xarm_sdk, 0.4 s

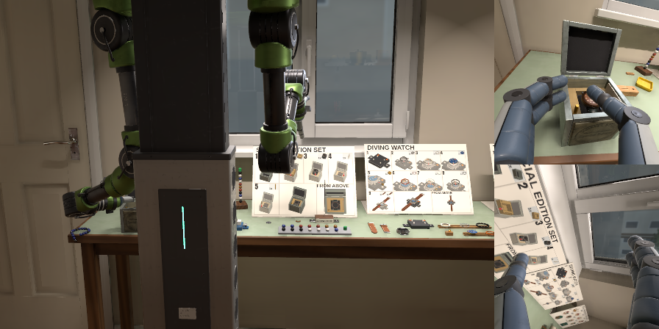R 563 -315 411, 91 -18 -36, 35 -7 93, 126, tips 0 -75 146, 12 74 147, -12 74 147. L 389 350 129, 97 -10 -21, -9 -99 7, 25, tips 0 22 146, 12 -20 146, -12 -20 147. Base. Camera -1407 -275 656, 97 9 -21, 9 -100 -2
right.set_servo_cartesian([562.5, -315.5, 411.4, 111.2, -0.2, 78.6])
right.set_gripper_position(850)
right.move_thumb(0.0, -74.9, 145.6)
right.move_index(11.5, 73.7, 146.7)
right.move_middle(-11.5, 73.7, 146.7)
left.set_servo_cartesian([389.3, 349.8, 128.9, 162.1, -77.4, 12.6])
left.set_gripper_position(171)
left.move_thumb(0.0, 22.2, 145.8)
left.move_index(11.5, -20.0, 146.4)
left.move_middle(-11.5, -20.5, 146.6)
base.move(0.0, 0.0, 0.0)

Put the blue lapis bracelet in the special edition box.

right.set_servo_cartesian([562.8, -315.2, 411.2, 111.3, -0.2, 78.6])
right.move_index(11.5, 73.6, 146.8)
right.move_middle(-11.5, 73.6, 146.7)
left.set_servo_cartesian([384.0, 389.8, 140.9, 203.2, -57.2, -37.3])
left.set_gripper_position(269)
left.move_thumb(0.0, 29.5, 145.6)
left.move_index(11.5, -28.1, 146.2)
left.move_middle(-11.5, -28.4, 146.5)
base.move(0.1, 0.0, 0.0)
